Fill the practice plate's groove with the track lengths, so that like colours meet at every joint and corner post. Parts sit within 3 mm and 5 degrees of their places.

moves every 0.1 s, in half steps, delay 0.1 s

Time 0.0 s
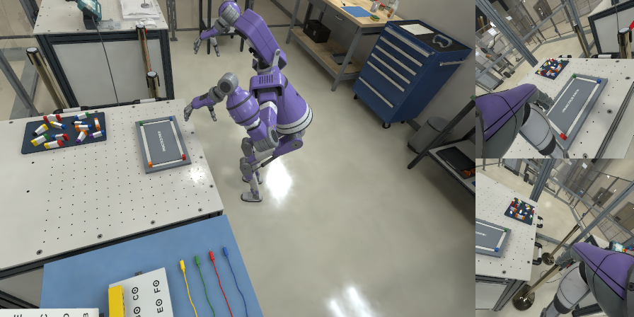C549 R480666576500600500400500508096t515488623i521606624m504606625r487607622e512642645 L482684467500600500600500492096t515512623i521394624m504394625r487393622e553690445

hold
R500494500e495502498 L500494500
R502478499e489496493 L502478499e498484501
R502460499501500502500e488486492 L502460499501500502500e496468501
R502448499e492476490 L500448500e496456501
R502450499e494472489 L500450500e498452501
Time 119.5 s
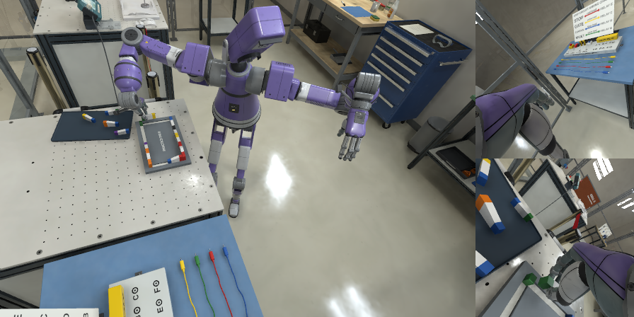C549 R406726510533594513466499594010t515534624i524558625m506560625r490542557e399646544 L614656411500600500518500598096t515512623i521394624m504394625r487393622e642660481

R501508502
R500514500
R500520500
R499522498
R497522499
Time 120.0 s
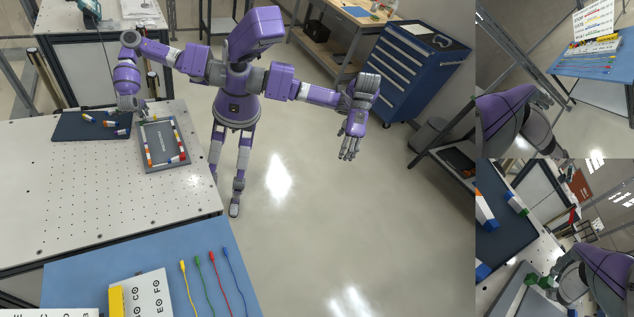C549 R407729510534593513473497596010t515534624i524558625m506560625r490542557e398647542 L614656411500600500518500598096t515512623i521394624m504394625r487393622e642660481

R496520500
R496516500
R496510500
R497508499
R497506499
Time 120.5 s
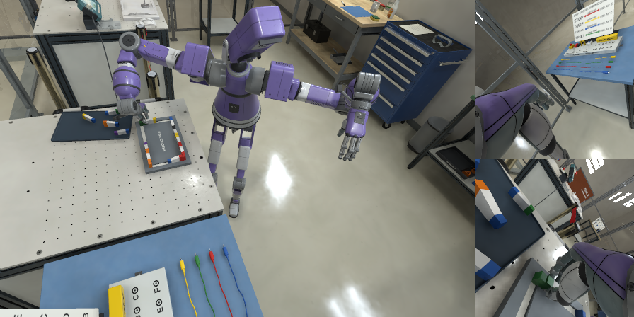C549 R406734510534593513472497596010t515534624i524558625m506560625r490542557e397649540 L614656411500600500518500598096t515512623i521394624m504394625r487393622e642660481

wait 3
Rt500503499i499498499m500498499
Rt501500500i500499500m500499500
Rt500499500i500501500m500501500
Rt500499500i500502500m500502500
Rt500498500i500503500m500503500
Rt500498500i500503500m500503500
Ri501503500m500501500
Ri501503501
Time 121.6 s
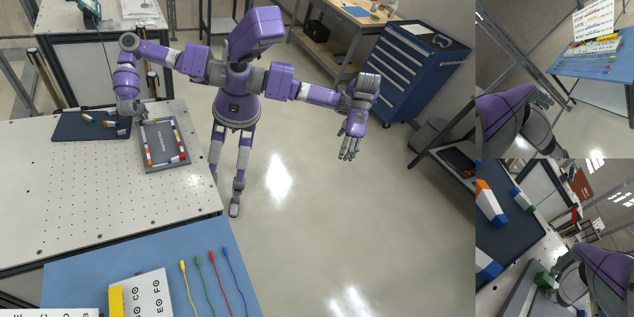C549 R405735510534593513473497596016t515531624i524560625m506564625r490542557e397649540 L614656411500600500518500598096t515512623i521394624m504394625r487393622e642660481

Ri501503501
R500500500
hold
Ri500503500
hold
R500490500t500496500i500509500m500504500r500499502
R500472500i500509500r500499505
R487454501499504503500t500496500i500504500m500504500r500499506
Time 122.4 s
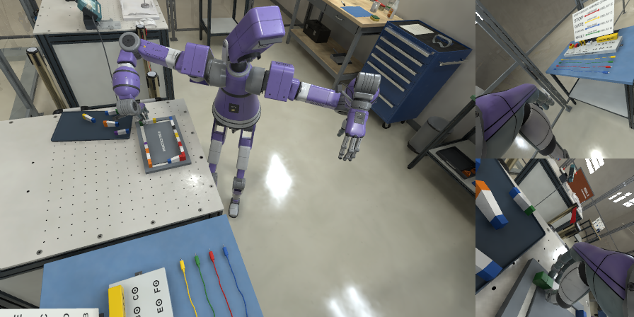C549 R405733510534593513472497596023t515528624i524567625m506565625r490541558e397649540 L614656411500600500518500598096t515512623i521394624m504394625r487393622e642660481

R465444503497510508500i500499500r500499506
R430450503495520515500
R401468504495528521500e506492517
R380484505497532525500r500500501
R374494505497534527500
